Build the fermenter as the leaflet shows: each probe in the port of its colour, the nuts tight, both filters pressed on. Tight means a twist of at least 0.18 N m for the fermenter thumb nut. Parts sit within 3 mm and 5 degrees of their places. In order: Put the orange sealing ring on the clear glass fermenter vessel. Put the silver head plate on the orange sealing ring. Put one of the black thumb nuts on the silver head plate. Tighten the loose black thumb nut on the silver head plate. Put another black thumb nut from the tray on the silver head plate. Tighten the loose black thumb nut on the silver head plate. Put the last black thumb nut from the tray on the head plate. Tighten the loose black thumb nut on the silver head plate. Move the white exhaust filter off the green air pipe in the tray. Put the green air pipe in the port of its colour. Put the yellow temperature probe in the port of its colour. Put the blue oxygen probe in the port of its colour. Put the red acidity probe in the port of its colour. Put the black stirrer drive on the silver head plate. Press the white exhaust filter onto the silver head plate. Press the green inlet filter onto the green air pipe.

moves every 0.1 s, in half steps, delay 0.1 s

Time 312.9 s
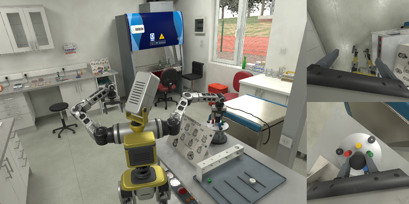C523 R625698613505596527598500481041e553636581 L413660590500600500599500515110e361635550

hold
hold
R502506499497500500514
R502506499497500500510
hold
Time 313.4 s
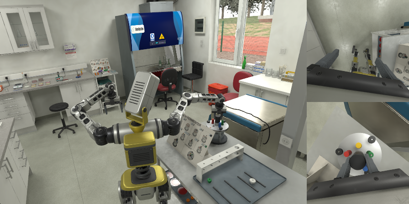C523 R625699612506596527598500481055e553636581 L413660589500600500599500515110e361635550

R500500500500500500500
hold
hold
hold
R497468490
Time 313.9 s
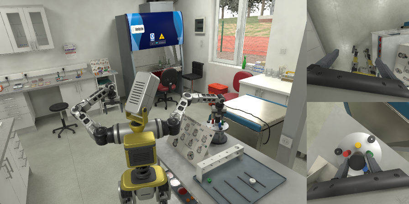C523 R625699612506596526598500481051e553636581 L413660589500600500599500515110e361635550

R494440477
R499438449497500500500
R509458423
R520490398494502499500
R524516382493508498500e516484484
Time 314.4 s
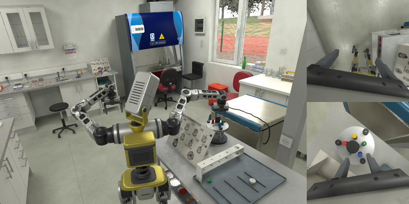C523 R627688597506597524598499480051e552628578 L413660589500600500599500515110e361635550

R525530376492518499500
R522532376493526501503
R523532380494530499500
R523534380494534499496
R523532377494534499500
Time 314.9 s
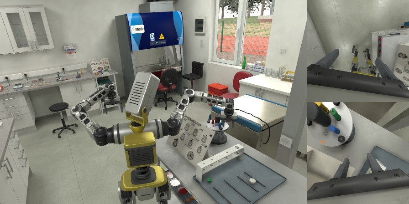C523 R633696564511598517591497459050e559628574 L413660589500600500599500515110e361635550

R525530373496536501500
R522530373498538501500
R519532375498538501500
R517532375497538503500
R512532373497540503500
